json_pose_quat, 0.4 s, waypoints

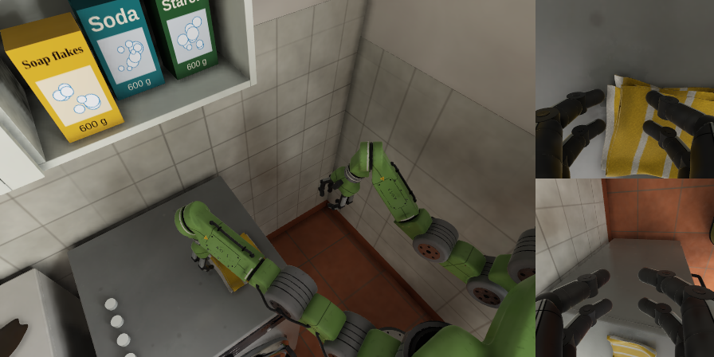R 580 -29 111, 28 17 -94, -96 2 -28, 28, tips 18 -22 147, 18 22 147, -18 22 147, -18 -22 147. L 647 388 37, 1 -8 -100, 17 -98 8, 42, tips 18 29 146, 18 -29 147, -18 -29 147, -18 29 147. Camera 158 479 1000, 53 -33 -78, -55 -83 -3
{"right": {"position": [0.580, -0.029, 0.111], "rotation": [0.163, -0.698, 0.697, -0.039], "gripper": 0.028, "thumb": [0.018, -0.022, 0.147], "index": [0.018, 0.022, 0.147], "middle": [-0.018, 0.022, 0.147], "ring": [-0.018, -0.022, 0.147]}, "left": {"position": [0.647, 0.388, 0.037], "rotation": [0.041, 0.996, 0.085, 0.001], "gripper": 0.042, "thumb": [0.018, 0.029, 0.146], "index": [0.018, -0.029, 0.147], "middle": [-0.018, -0.029, 0.147], "ring": [-0.018, 0.029, 0.147]}}

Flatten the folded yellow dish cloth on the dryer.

{"right": {"gripper": 0.029, "thumb": [0.018, -0.023, 0.147], "middle": [-0.018, 0.023, 0.147], "ring": [-0.018, -0.023, 0.147]}, "left": {"position": [0.645, 0.391, 0.056], "rotation": [0.044, 0.995, 0.087, 0.007], "gripper": 0.058, "thumb": [0.018, 0.037, 0.146], "index": [0.018, -0.038, 0.147], "middle": [-0.018, -0.038, 0.147], "ring": [-0.018, 0.038, 0.147]}}
